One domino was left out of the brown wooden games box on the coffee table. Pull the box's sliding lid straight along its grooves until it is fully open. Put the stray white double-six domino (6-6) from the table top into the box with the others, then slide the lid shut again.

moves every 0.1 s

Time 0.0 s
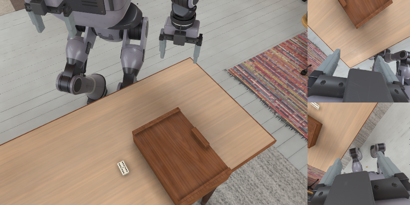C553 R429621404501600500403501522094e370593437 L522643399499600501403499523094e562594458

L500500500500500500460
L502503499498499500460
L505508497496497501460
L508512495494496502500
L510515494493495501478e510535505
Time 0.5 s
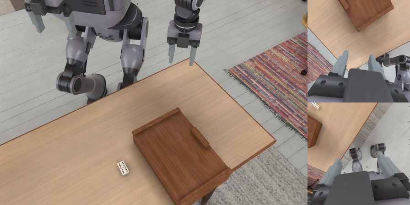C553 R429621404501600500403501522094e370593437 L524647397498600494402499518042e565601459

L509516493493494501500e507530505
L509516491493494501500e504511509
L513522484492491500500e502499509
L518529477492486500500e501500504
L519533469495483500500e499522488
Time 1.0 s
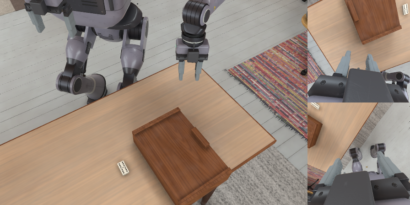C553 R429621404501600500403501522094e370593437 L530657390499598481400500503042e567608463

L518531465499482500500e496550474
L516529464503482501500e486567463
L513525464505482501500e477561460
L510524463507482502500e470546456
L508523464508483502500
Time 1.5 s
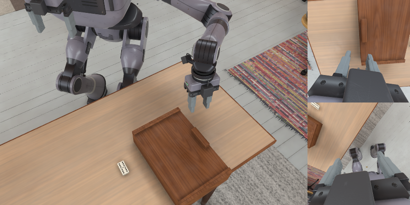C553 R429621404501600500403501522094e370593437 L538673368503599489405499467042e558636444

L508521465508484502500
L507520467508484503500
L505517475506488503500
L504512483503492502500
L503506490501495501500
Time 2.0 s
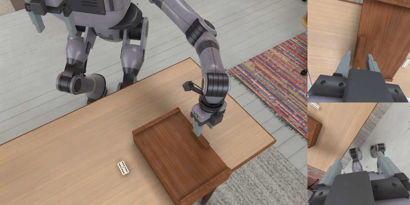C553 R429621404501600500403501522094e370593437 L541681355500600499414500448042e543640426

hold
hold
hold
L500507500
L499514500
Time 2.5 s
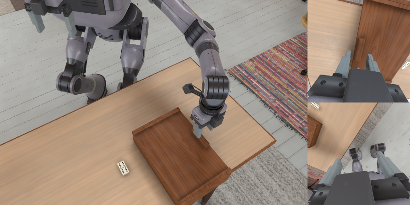C553 R429621404501600500403501522094e370593437 L542684354500600500415499447042e542641425

L499522499
L499526499
L499523499
L500517500
L500509500
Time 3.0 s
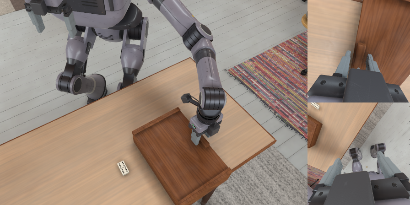C553 R429621404501600500403501522094e370593437 L541694354499600500415499447042e540645426

L500505500
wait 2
L500500500500500500460
L500500500500500500460
L500500500500500500460
hold
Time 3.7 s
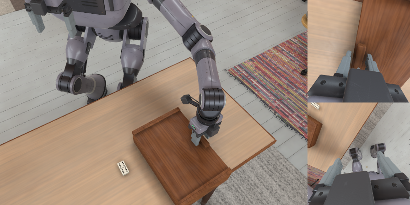C553 R429621404501600500403501522094e370593437 L541695354499600500415499447024e540645426

L500500500500500500476
L500500500500500500500
hold
hold
L505500503
L512500507
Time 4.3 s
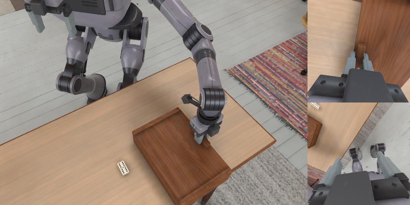C553 R429621404501600500403501522094e370593437 L543695355500600500415500448019e541645426

L520500512
L526500516
L532500520
L535500522
L537500523
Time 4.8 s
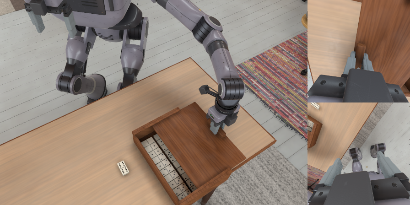C553 R429621404501600500403501522094e370593437 L559696365500600499415499448020e550644436

L535500522
L532500520
L528500517
L522500514
L516500510
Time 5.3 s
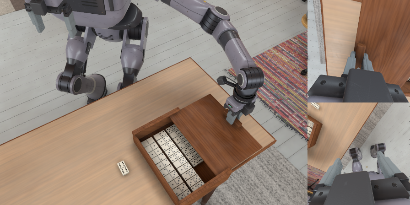C553 R429621404501600500403501522094e370593437 L573696374499600499415499448020e557640444

L509500506
L505500503501499499522
hold
L502500501
hold
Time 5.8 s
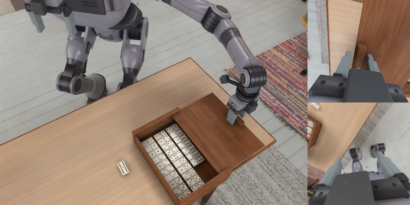C553 R429621404501600500403501522094e370593437 L576696375500600500415500447042e558639445

L500500500500500500500
L499500500
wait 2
L500491500
L498482499
L489474495e501491499
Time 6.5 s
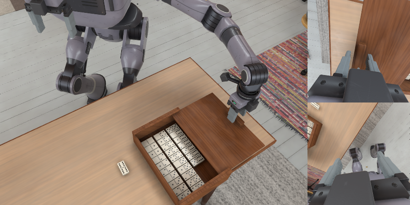C553 R429621404501600500403501522094e370593437 L575692375500600500415500447042e559638445

L478473491499500499500
L466481486497501498500
L457493482497501498500
L452499480497500499500
L452501480497500499500
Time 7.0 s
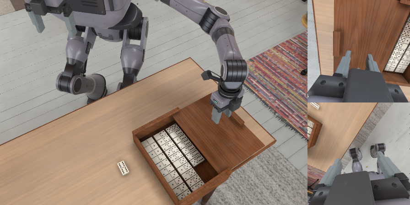C553 R429621404501600500403501522094e370593437 L556684367503600495415500448042e556639441

L453502480497501498500
L452503480497501498500
L452502480496501498500
L452502480496501498500
L453502480497500498500
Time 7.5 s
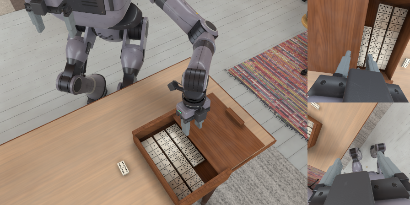C553 R429621404501600500403501522094e370593437 L533685357506599490414500449042e544646430

L453502481497500499500
L452502480496501499500
L453502480496501498500
L451503480497501498500
L453504481497501498500
